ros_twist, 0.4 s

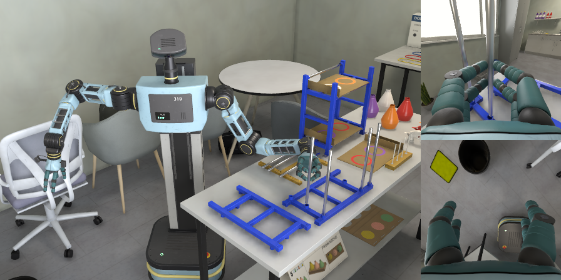R 252 -559 -6, 8 -15 -99, -100 0 -8, 112, tips 19 -66 131, 19 66 131, -19 66 131, -19 -66 131. L 451 580 174, 100 -10 -1, -10 -100 0, 6, tips 19 10 130, 19 -12 130, -19 -12 131, -19 11 131. Base. Camera 1833 323 1063, -88 -8 -47, -7 100 -4

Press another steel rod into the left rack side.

right_twist: {linear: {x: 0.000, y: 0.000, z: 0.000}, angular: {x: 0.00, y: 0.00, z: 0.00}}
right_gripper: {position: 0.112}
right_thumb: {thumb_x: 0.000, thumb_y: 0.000, thumb_z: 0.000}
right_index: {index_x: 0.000, index_y: 0.000, index_z: 0.000}
right_middle: {middle_x: 0.000, middle_y: 0.000, middle_z: 0.000}
right_ring: {ring_x: 0.000, ring_y: 0.000, ring_z: 0.000}
left_twist: {linear: {x: 0.000, y: 0.000, z: 0.000}, angular: {x: 0.00, y: 0.00, z: 0.00}}
left_gripper: {position: 0.000}
left_thumb: {thumb_x: 0.000, thumb_y: 0.003, thumb_z: 0.000}
left_index: {index_x: 0.000, index_y: 0.000, index_z: 0.000}
left_middle: {middle_x: 0.000, middle_y: 0.000, middle_z: 0.000}
left_ring: {ring_x: 0.000, ring_y: 0.000, ring_z: 0.000}
cmd_vel: {linear: {x: 0.000, y: 0.000}, angular: {z: 0.000}}
